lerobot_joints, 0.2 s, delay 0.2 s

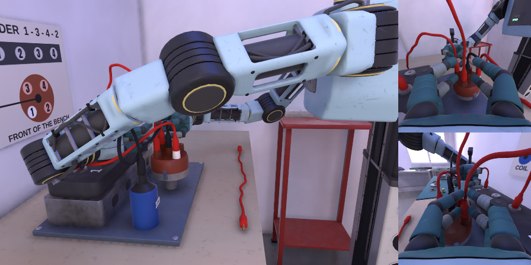R joints 29 22 -43 88 -61 45 -172, 493 72 168, 12 99 0, 99 -12 1, 3, tips 18 -7 132, 19 12 132, -19 12 130, -19 -13 130. L joints 85 32 -133 41 -156 -107 -33, 503 180 191, -34 -94 -1, -94 34 0, 26, tips 19 21 131, 19 -21 131, -19 -21 131, -19 21 131. Torso joints 709. Base. Camera 201 746 366, 26 -93 -28, -96 -26 -2
{"right_j1.pos": 29.3, "right_j2.pos": 22.1, "right_j3.pos": -42.8, "right_j4.pos": 87.6, "right_j5.pos": -60.7, "right_j6.pos": 45.2, "right_j7.pos": -172.3, "right_grip.pos": 2, "right_thumb_x.pos": 18.3, "right_thumb_y.pos": -7.4, "right_thumb_z.pos": 132.1, "right_index_x.pos": 18.6, "right_index_y.pos": 11.5, "right_index_z.pos": 131.9, "right_middle_x.pos": -18.6, "right_middle_y.pos": 12.2, "right_middle_z.pos": 130.4, "right_ring_x.pos": -18.6, "right_ring_y.pos": -12.5, "right_ring_z.pos": 130.1, "left_j1.pos": 85.0, "left_j2.pos": 32.1, "left_j3.pos": -132.9, "left_j4.pos": 40.7, "left_j5.pos": -156.0, "left_j6.pos": -106.7, "left_j7.pos": -33.0, "left_grip.pos": 23, "left_thumb_x.pos": 18.8, "left_thumb_y.pos": 20.9, "left_thumb_z.pos": 131.1, "left_index_x.pos": 18.6, "left_index_y.pos": -20.8, "left_index_z.pos": 131.3, "left_middle_x.pos": -18.6, "left_middle_y.pos": -20.5, "left_middle_z.pos": 131.1, "left_ring_x.pos": -18.6, "left_ring_y.pos": 20.6, "left_ring_z.pos": 131.0, "t1.pos": 709.4, "forward.pos": 0.0, "left.pos": 0.0, "turn_left.pos": 0.0}

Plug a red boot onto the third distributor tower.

{"right_j1.pos": 28.3, "right_j2.pos": 20.9, "right_j3.pos": -41.5, "right_j4.pos": 86.4, "right_j5.pos": -62.5, "right_j6.pos": 46.5, "right_j7.pos": -172.3, "right_grip.pos": 0, "right_thumb_x.pos": 18.3, "right_thumb_y.pos": 3.5, "right_thumb_z.pos": 127.1, "right_index_x.pos": 18.6, "right_index_y.pos": -3.3, "right_index_z.pos": 124.9, "right_middle_x.pos": -18.6, "right_middle_y.pos": 3.3, "right_middle_z.pos": 126.4, "right_ring_x.pos": -18.6, "right_ring_y.pos": -2.8, "right_ring_z.pos": 126.3, "left_j1.pos": 84.5, "left_j2.pos": 31.5, "left_j3.pos": -132.7, "left_j4.pos": 39.3, "left_j5.pos": -155.7, "left_j6.pos": -107.5, "left_j7.pos": -32.5, "left_grip.pos": 23, "left_thumb_x.pos": 18.8, "left_thumb_y.pos": 21.1, "left_thumb_z.pos": 131.2, "left_index_x.pos": 18.6, "left_index_y.pos": -20.7, "left_index_z.pos": 131.4, "left_middle_x.pos": -18.6, "left_middle_y.pos": -20.4, "left_middle_z.pos": 131.4, "left_ring_x.pos": -18.6, "left_ring_y.pos": 20.5, "left_ring_z.pos": 131.2, "t1.pos": 708.0, "forward.pos": 0.0, "left.pos": 0.2, "turn_left.pos": 0.0}
